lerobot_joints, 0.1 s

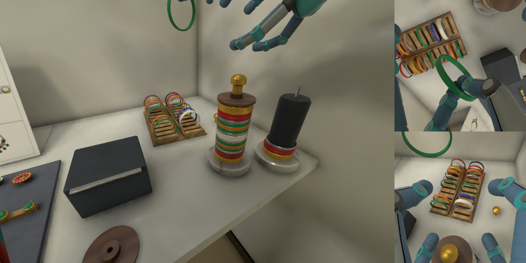R joints 72 18 -51 94 67 -50 144, 458 164 1082, 20 85 -48, 55 -50 -67, 78, tips 0 -46 123, 46 0 123, 0 46 123, -45 0 123. L joints 94 70 -66 100 -72 102 -46, 445 285 1134, 0 0 -100, -16 -99 0, 0, tips 0 5 123, 79 0 120, 0 -3 123, -80 0 120. Torso joints 449. Base. Head 34 31. Camera 151 50 1064, 70 48 -52, 56 -83 0
{"right_j1.pos": 71.7, "right_j2.pos": 17.5, "right_j3.pos": -50.5, "right_j4.pos": 94.0, "right_j5.pos": 66.7, "right_j6.pos": -50.2, "right_j7.pos": 144.4, "right_grip.pos": 62, "right_thumb_x.pos": 0.0, "right_thumb_y.pos": -45.7, "right_thumb_z.pos": 123.1, "right_index_x.pos": 46.3, "right_index_y.pos": 0.0, "right_index_z.pos": 123.4, "right_middle_x.pos": 0.0, "right_middle_y.pos": 45.8, "right_middle_z.pos": 123.3, "right_ring_x.pos": -45.4, "right_ring_y.pos": 0.0, "right_ring_z.pos": 123.2, "left_j1.pos": 94.4, "left_j2.pos": 70.4, "left_j3.pos": -65.9, "left_j4.pos": 100.1, "left_j5.pos": -71.6, "left_j6.pos": 102.3, "left_j7.pos": -46.0, "left_grip.pos": 0, "left_thumb_x.pos": 0.0, "left_thumb_y.pos": 4.7, "left_thumb_z.pos": 122.7, "left_index_x.pos": 78.9, "left_index_y.pos": 0.0, "left_index_z.pos": 120.1, "left_middle_x.pos": 0.0, "left_middle_y.pos": -3.4, "left_middle_z.pos": 122.7, "left_ring_x.pos": -79.5, "left_ring_y.pos": 0.0, "left_ring_z.pos": 119.9, "t1.pos": 448.7, "forward.pos": 0.0, "left.pos": 0.0, "turn_left.pos": 0.0, "pan.pos": 34.3, "tilt.pos": 31.5}

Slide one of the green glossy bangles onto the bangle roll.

{"right_j1.pos": 67.3, "right_j2.pos": 15.5, "right_j3.pos": -49.8, "right_j4.pos": 95.3, "right_j5.pos": 62.6, "right_j6.pos": -42.3, "right_j7.pos": 141.9, "right_grip.pos": 62, "right_thumb_x.pos": 0.0, "right_thumb_y.pos": -45.8, "right_thumb_z.pos": 123.1, "right_index_x.pos": 46.4, "right_index_y.pos": 0.0, "right_index_z.pos": 123.5, "right_middle_x.pos": 0.0, "right_middle_y.pos": 46.1, "right_middle_z.pos": 123.3, "right_ring_x.pos": -45.8, "right_ring_y.pos": 0.0, "right_ring_z.pos": 123.2, "left_j1.pos": 94.4, "left_j2.pos": 70.4, "left_j3.pos": -65.9, "left_j4.pos": 100.1, "left_j5.pos": -71.6, "left_j6.pos": 102.3, "left_j7.pos": -46.1, "left_grip.pos": 0, "left_thumb_x.pos": 0.0, "left_thumb_y.pos": -0.7, "left_thumb_z.pos": 119.8, "left_index_x.pos": 79.5, "left_index_y.pos": 0.0, "left_index_z.pos": 120.1, "left_middle_x.pos": 0.0, "left_middle_y.pos": 4.8, "left_middle_z.pos": 118.1, "left_ring_x.pos": -79.5, "left_ring_y.pos": 0.0, "left_ring_z.pos": 119.9, "t1.pos": 448.7, "forward.pos": 0.0, "left.pos": 0.0, "turn_left.pos": 0.0, "pan.pos": 34.3, "tilt.pos": 31.5}
